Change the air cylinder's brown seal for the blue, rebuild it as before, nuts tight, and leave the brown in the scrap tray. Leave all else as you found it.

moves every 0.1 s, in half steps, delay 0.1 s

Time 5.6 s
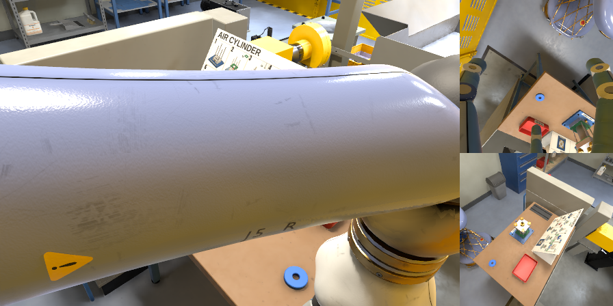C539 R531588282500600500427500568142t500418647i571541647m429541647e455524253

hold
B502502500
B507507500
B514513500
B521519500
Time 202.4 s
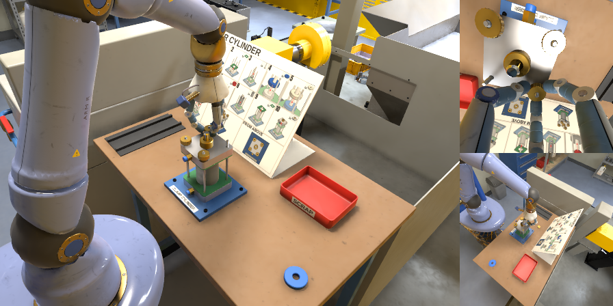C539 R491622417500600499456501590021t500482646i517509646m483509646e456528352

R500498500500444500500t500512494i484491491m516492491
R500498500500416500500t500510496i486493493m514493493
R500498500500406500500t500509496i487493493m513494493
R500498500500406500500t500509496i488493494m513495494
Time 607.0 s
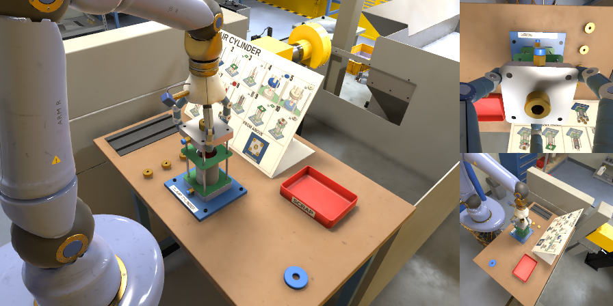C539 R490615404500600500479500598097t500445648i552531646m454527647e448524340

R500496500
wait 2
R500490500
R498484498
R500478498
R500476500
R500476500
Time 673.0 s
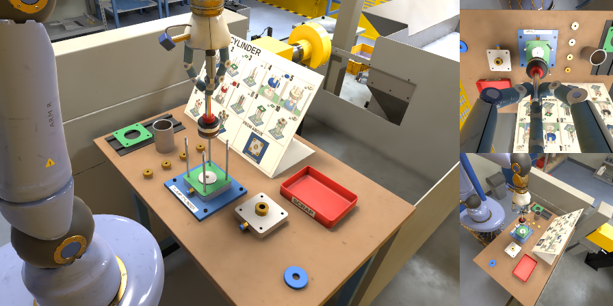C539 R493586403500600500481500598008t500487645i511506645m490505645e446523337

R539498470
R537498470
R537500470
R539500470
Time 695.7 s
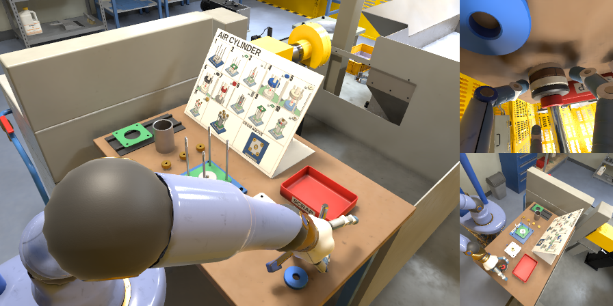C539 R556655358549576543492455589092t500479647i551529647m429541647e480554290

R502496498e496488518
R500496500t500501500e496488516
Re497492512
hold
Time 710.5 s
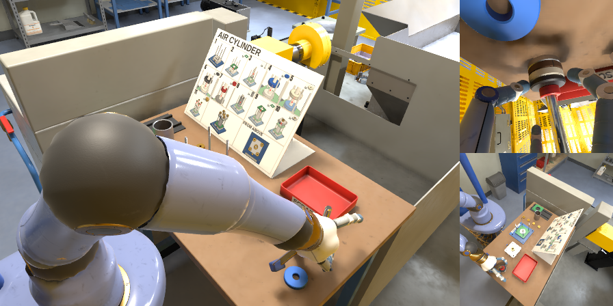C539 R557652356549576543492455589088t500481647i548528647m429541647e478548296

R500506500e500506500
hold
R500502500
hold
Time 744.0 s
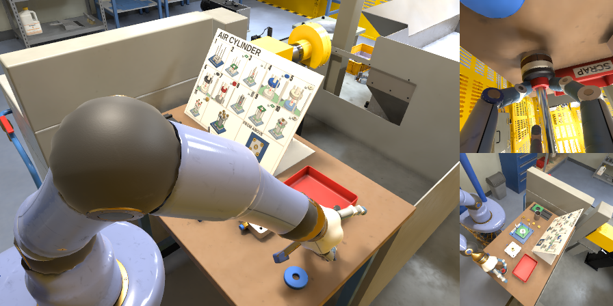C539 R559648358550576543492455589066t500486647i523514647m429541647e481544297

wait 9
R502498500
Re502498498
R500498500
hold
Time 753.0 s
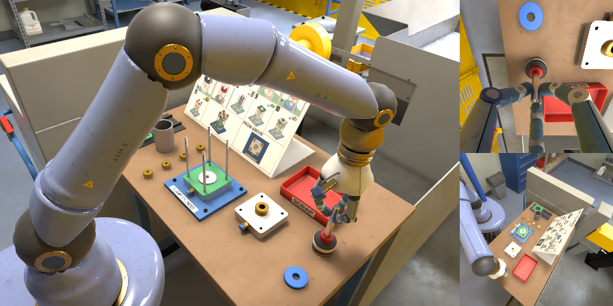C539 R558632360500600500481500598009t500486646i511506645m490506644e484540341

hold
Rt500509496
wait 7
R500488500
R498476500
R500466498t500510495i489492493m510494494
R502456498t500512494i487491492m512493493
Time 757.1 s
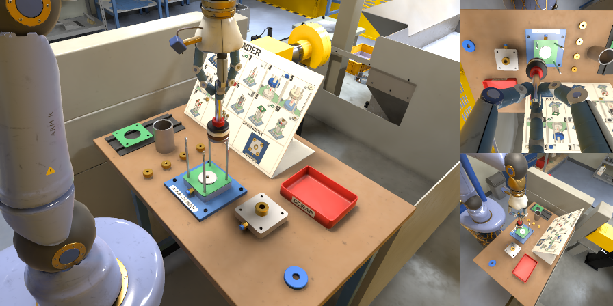C539 R495585401500600499481501598008t500487646i510506645m490506644e446526337

R476498520
R480498514502500500500
R487496507
hold
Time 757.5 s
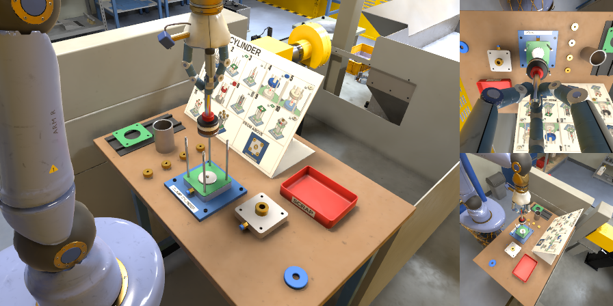C539 R491585405500600500481500598008t500487646i510506645m490506644e445526337

hold
hold
R500506500
R500516500
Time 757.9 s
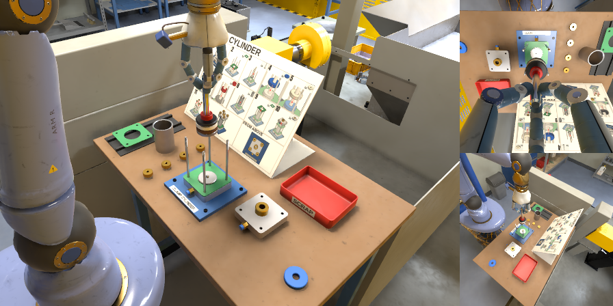C539 R490586405500600500481500598008t500487646i510506645m490506644e445526337

R500524500
R500526500
R500532500
R502538500
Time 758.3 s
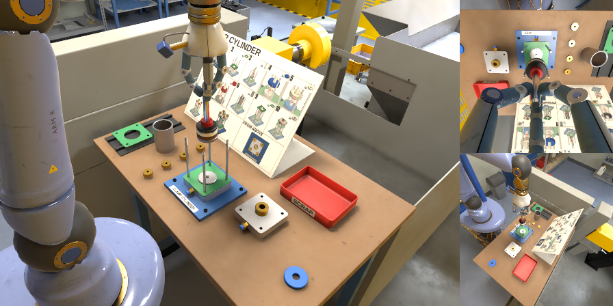C539 R490592405500600500481500598008t500487646i510506645m490506644e446526337

R500540500
R498542500
R498542502
R500540502
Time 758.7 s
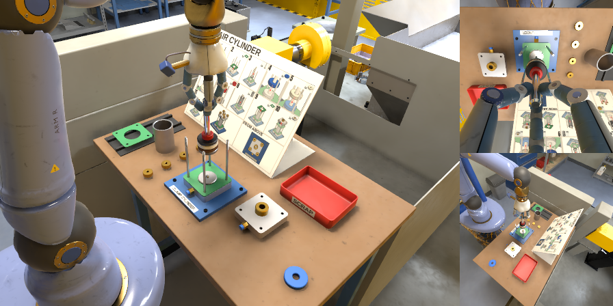C539 R490602405500600500481500598008t500487646i510506645m490506644e447526338

R500540500
R498538498
R498534498
R500530498
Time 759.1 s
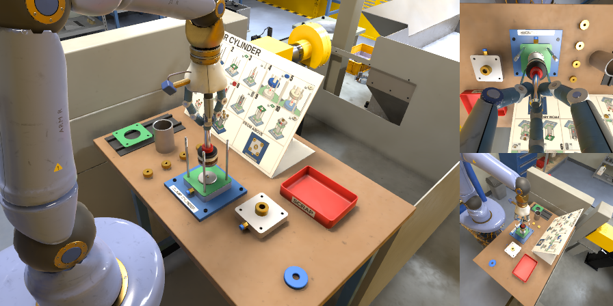C539 R490611405500600500481500598008t500487646i510506645m490506644e448526340

R500524498
R498516496
R498506498
hold
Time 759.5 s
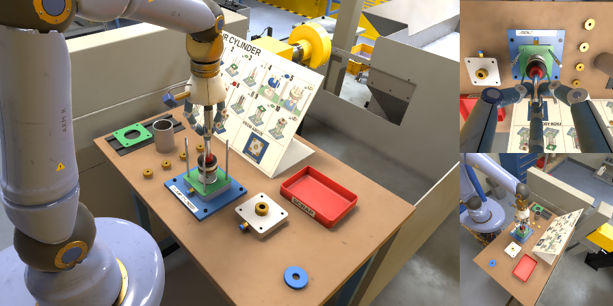C539 R490617405500600500481500598008t500487646i510506645m490506644e449526340

hold
hold
hold
hold
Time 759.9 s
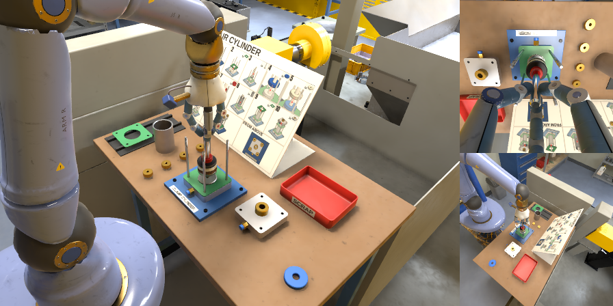C539 R490617405500600500481500598008t500487646i510506645m490506644e449526340

hold
hold
R500498498
R500500498
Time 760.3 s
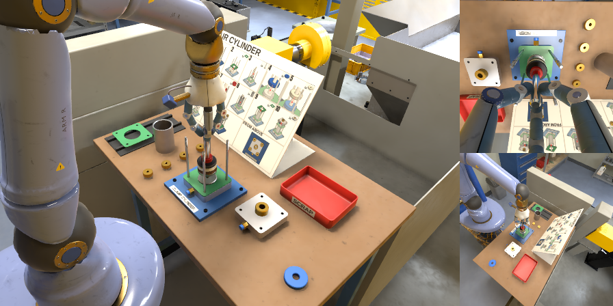C539 R490617405500600500481500598008t500487646i510506645m490506644e449526340

R500502498t500514492m513491492
R500502498
R500504498
R500506496
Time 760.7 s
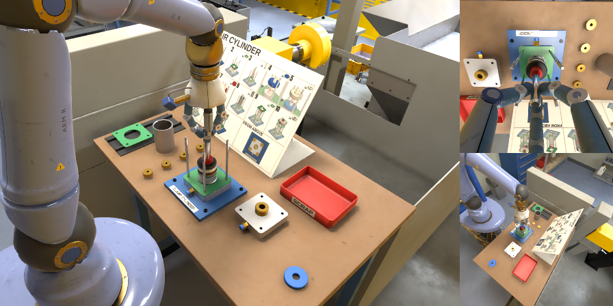C539 R490618405500600500481500598008t500487646i510506645m490505645e449526341

R500508498
R500508500
R500508500
R500506500
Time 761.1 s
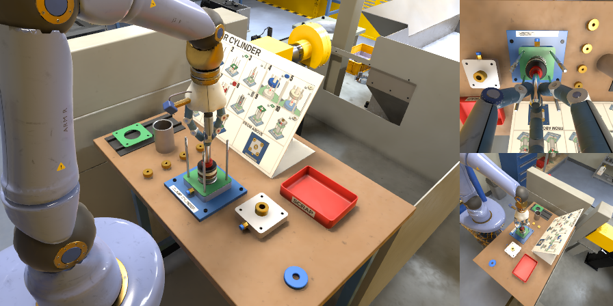C539 R490620404500600500481500598008t500487646i510506645m490505645e450527341

R500506500
R498504500
R498502500
R500502500
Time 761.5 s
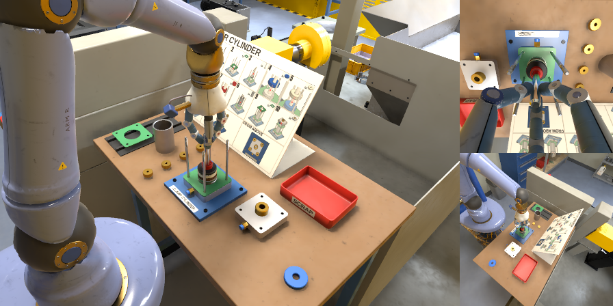C539 R490622404500600500481500598008t500487646i510506645m490505645e450527342

hold
R500498500
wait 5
R500498498
hold
hold
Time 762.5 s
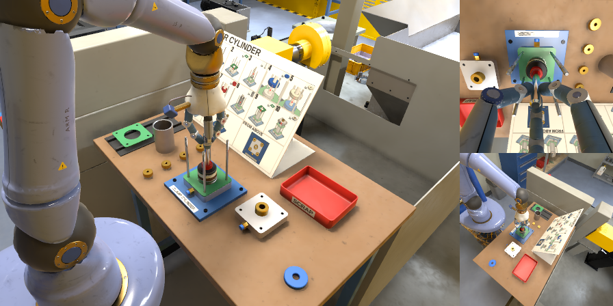C539 R490622404500600500481500598008t500487646i510506645m490506645e450527342

hold
hold
hold
hold
R500500500
R500502500
R500504500
R500506498
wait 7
R498502498
R498500498
R500498498
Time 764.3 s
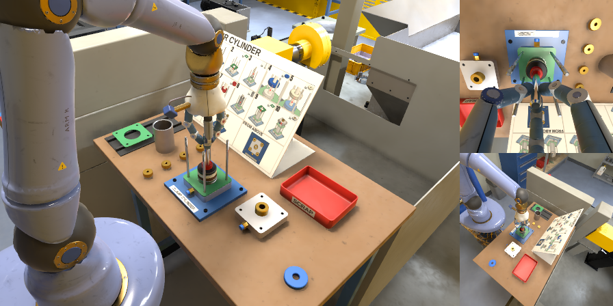C539 R490622404500600500481500598008t500487646i510506645m490506645e450527341

R502496500
R502496500
R500496500
hold
Rm514491491
hold
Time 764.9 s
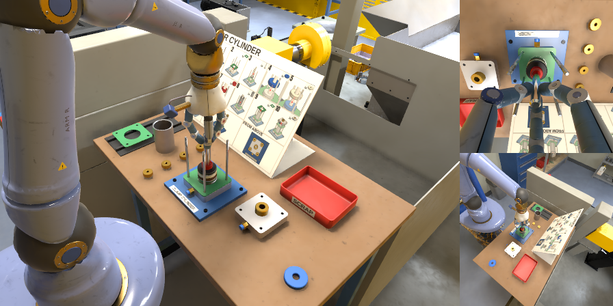C539 R490622404500600500481500598008t500487646i510506645m490506645e450527341

hold
hold
hold
R500496498
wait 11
R500496500
hold
hold
hold
hold
hold
hold
hold
hold
R500498498
R500502498
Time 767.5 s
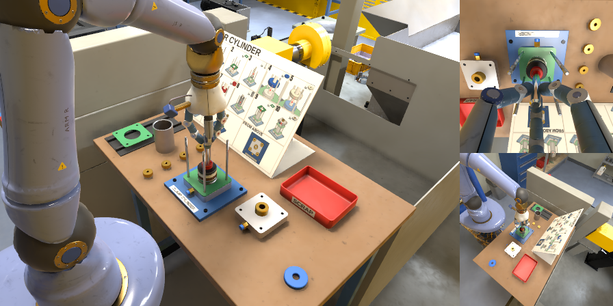C539 R490622404500600500481500598008t500487646i510506645m490506645e450527341

R500504500
R498504500
hold
hold
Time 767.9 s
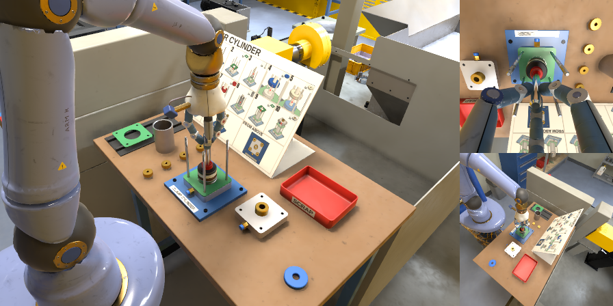C539 R490622404500600500481500598008t500487646i510506645m491506644e450527341

hold
hold
Rt501513493m514490490
hold
hold
R500498500
hold
R500498500
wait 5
R500500500t501510495i489493494m510493494
Rt500503499i497498499m503498499
Rt500499500i501500500m499500500
Rt500499500i501500500m499500500
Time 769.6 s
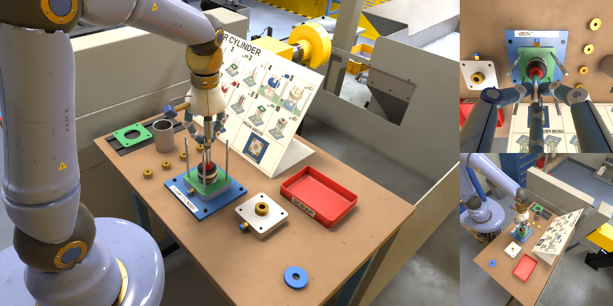C539 R490622405500600500481500598011t500485646i512506646m489506645e450527342

Rt500498499i502501499m499501499
Rt500498499m498501499
Rt500494500i506504500m494503500
Rt500492501i508505501m490505501
Rm490505502
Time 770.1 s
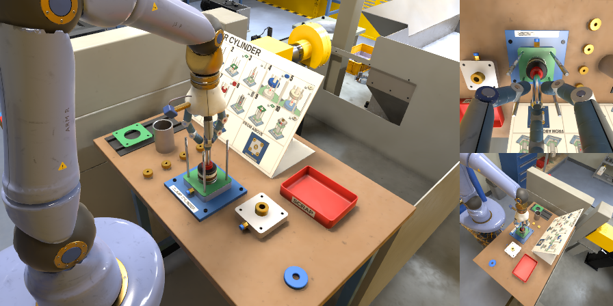C539 R490622404500600500481500598024t500479646i517510645m483510645e450527342

Rm495503501
Rt500498500i502501501m498501501
hold
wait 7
R500496500498494498500
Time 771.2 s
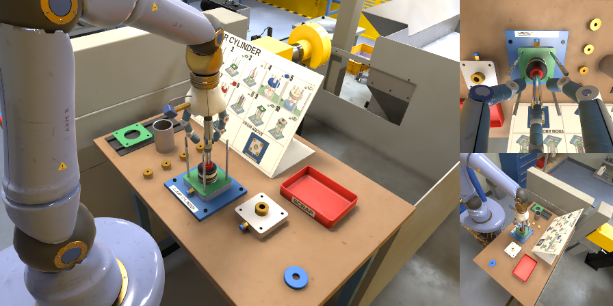C539 R490622404500600500481500598034t500475646i521512647m478513647e450527342

R502490500494486497500
R500484500492480497500
R500482500492478497500
R500480502492476495500
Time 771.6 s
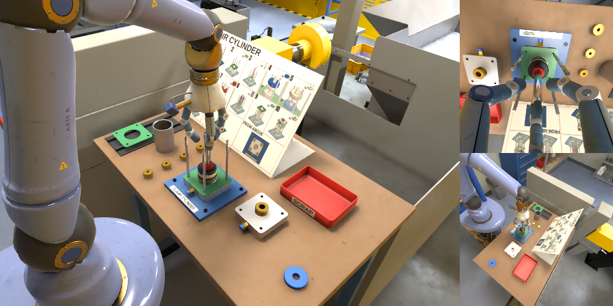C539 R490619404502600496470504595034t500475646i521512647m478513647e450527342

R500478502490474495500
R500478500488472497500
R502478500490472497500
R500478500490472497500
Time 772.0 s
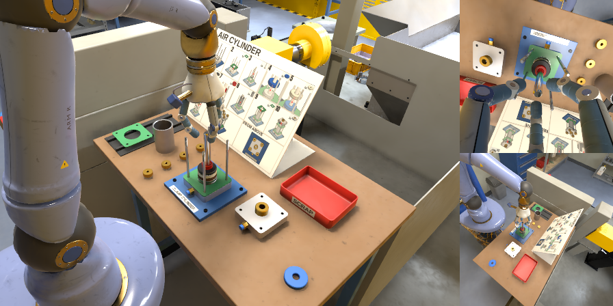C539 R491615404506599490451512587034t500475646i521512647m478513647e450527343

R498478502490472497500
R498480502490474497500
R498482502490478497500
R500484500492480497500
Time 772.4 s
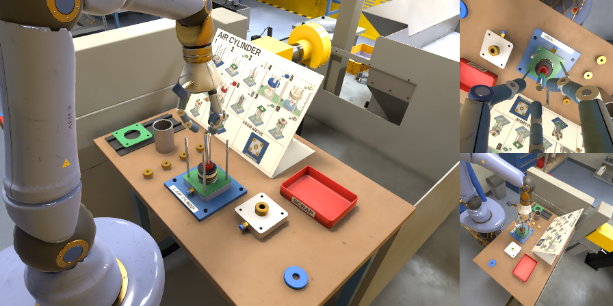C539 R490610405511598485435519574034t500475646i521512647m478513647e449527343

R500486500494484497500
R500492500496492498500
hold
hold
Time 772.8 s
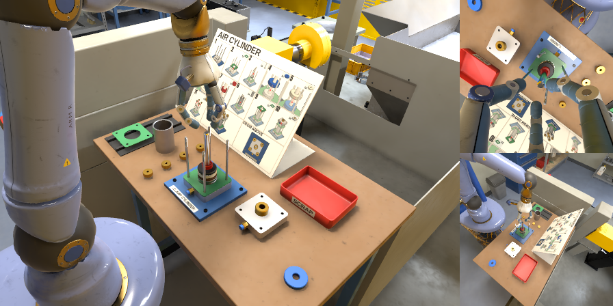C539 R490608405514597482429523567034t500475646i521512647m478513647e449527344

Rt500489501i506503500m501500500
Ri510506502
Rt500489501
Rt500489500i510506502
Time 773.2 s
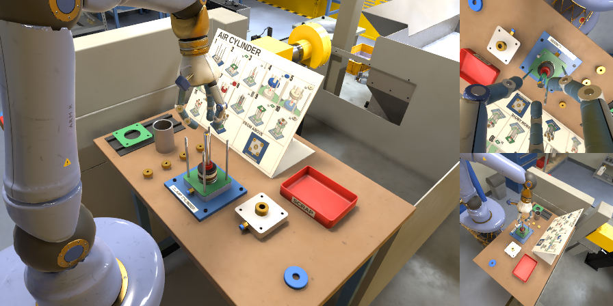C539 R490608405514597482429523567045t500466647i528516648m479513647e449527344

Rt500489500i510506501
Rt500490499i510506501
Rt500492499i510506500
Ri510506500
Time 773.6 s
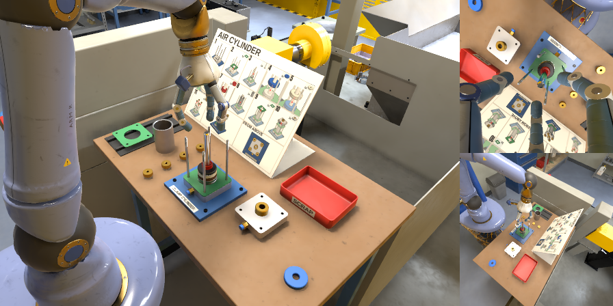C539 R490608405514597482429523567062t500453647i539523650m479512647e449527344

Ri510506500
Ri510506499
Ri510506499
Ri509505499
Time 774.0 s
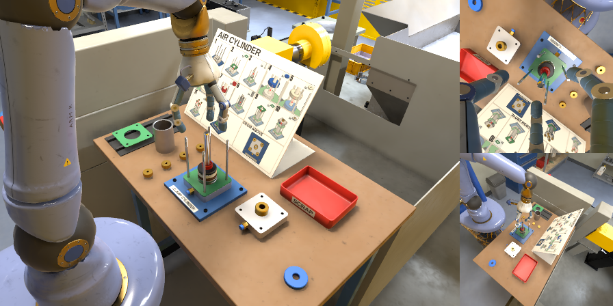C539 R490608405514597482429523567074t500449646i551530649m479512647e449527344

R500500500498498500500
R498500498496492500500i505503499
R498498498496488500500i505503499
R498498500494484499500
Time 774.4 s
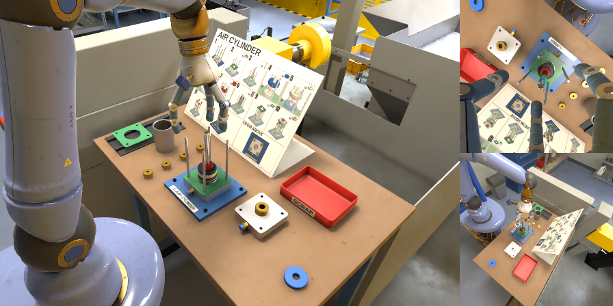C539 R490608404515597481427524564080t500449646i559534648m479512647e449527344

R500498500492482497500i503502500
R500500500492482497500i502501500
R500500498492480497500i502501500
R498500498490478499500i503501500
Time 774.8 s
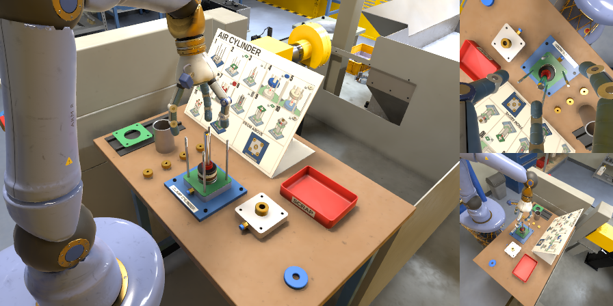C539 R490607404519596478419528552083t500449646i563537648m479512647e449527345

R498498498490478499500i503502500
R500500500490476497500i503502500
R500500500488476497500i503502499
R500500500488476497500i504502499
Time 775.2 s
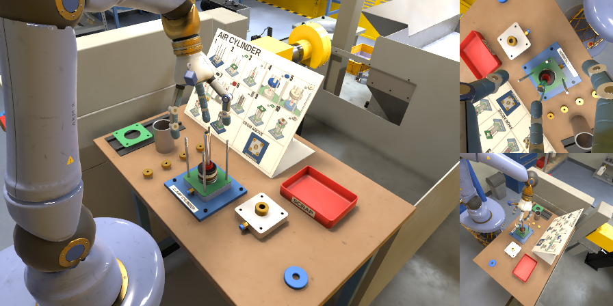C539 R490607404525594475412533534086t500449646i567539648m479512647e449527346

R500498500488474497500
R498498500486472499500
R498498500486472499500
R498500500486472497500
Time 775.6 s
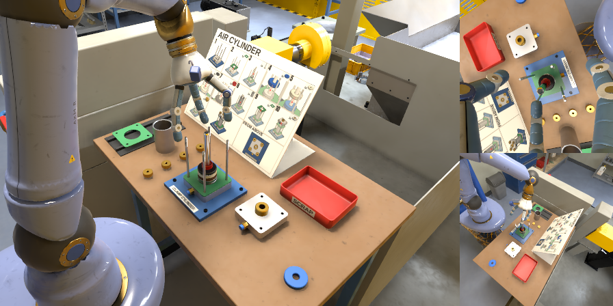C539 R490607404532590472408536512089t500449646i571541647m479512647e449528347

R498500500486472497500
R498500500484472496500
R498500498484470496500
R498500496484470498500
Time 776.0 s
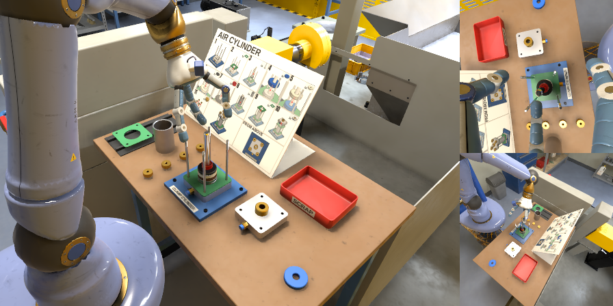C539 R490607404540586469409538487089t500449646i571541647m479512647e448528347

R498500496484470498500
R500502498482470496500
R500500500482472496500
R500500500482472496500
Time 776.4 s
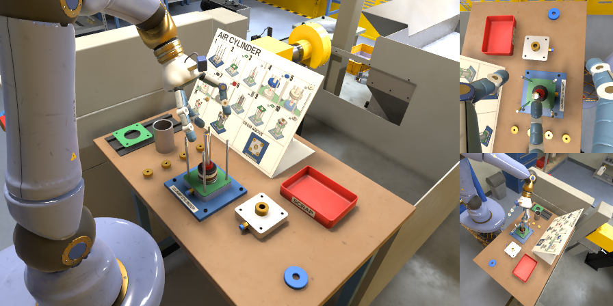C539 R490607403549581469415537462089t500449646i571541647m479512647e447528347

R500500498482470496500
R498500498482470496500
R498498498480472496500
R498498498480472496500
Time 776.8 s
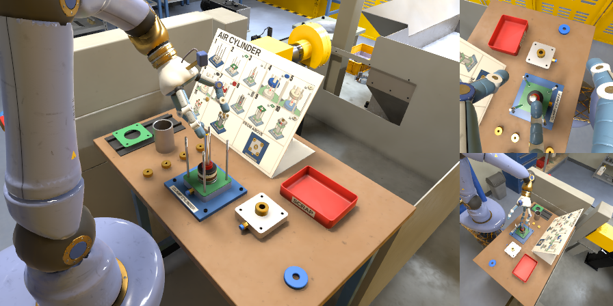C539 R491607403558576470427532439089t500449646i571541647m479512647e446528347

R498500496480472496500
R498500496480472496500
R498500498480474496500
R498500500482474496500
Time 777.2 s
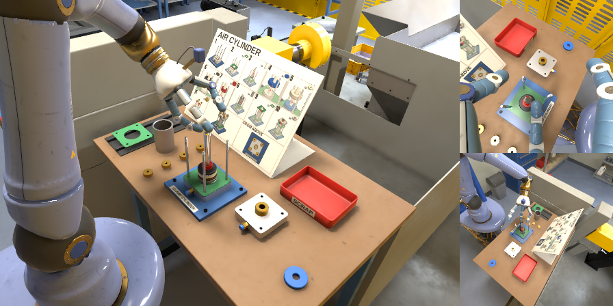C539 R490607402566569472443523421089t500449646i571541647m479512647e445527347

R498498500483474494500
R498498498481474494500
R500500498481476494500
R500500498481478494500
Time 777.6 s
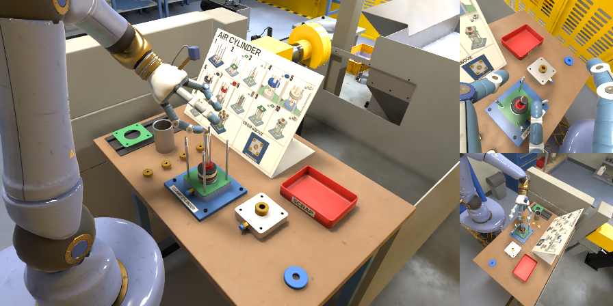C539 R490606402574563477461512409089t500449646i571541647m479512647e444527346

R498500498480478496500
R498498498482478496500
R500498498483478494500
R500500498485480494500
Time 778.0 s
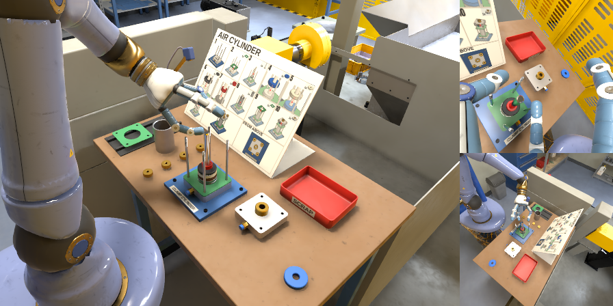C539 R490606402580557481477500403089t500449646i571541647m479512647e443527345

R500502498485482494500
R500500498485482494500
R500500498485482494500
R498500498485484494500
